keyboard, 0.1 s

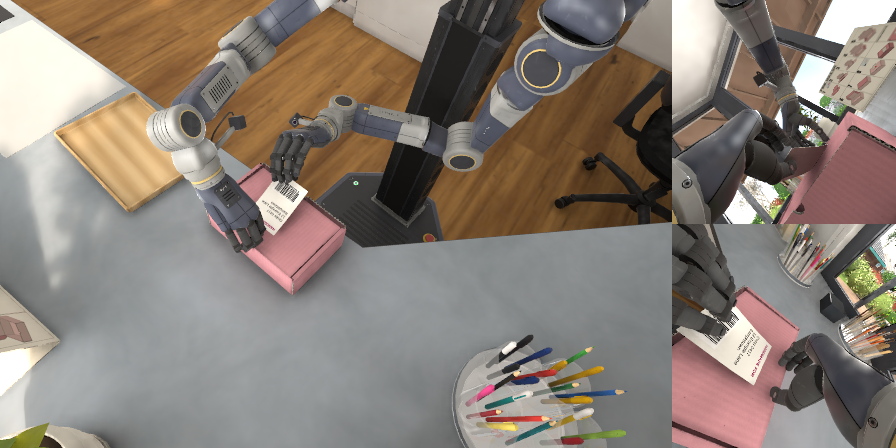R -102 711 400, 0 100 0, 77 0 -64, 35, tips 15 22 124, 21 72 126, 4 72 125, -13 73 122, -28 74 109. L -32 674 502, -25 40 -88, 52 82 23, 22, tips 15 -26 125, 21 -64 125, 4 -63 125, -12 -64 122, -27 -66 109. Base. Camera 1554, 10 86 51, 99 -11 0

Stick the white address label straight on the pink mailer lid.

R> z5
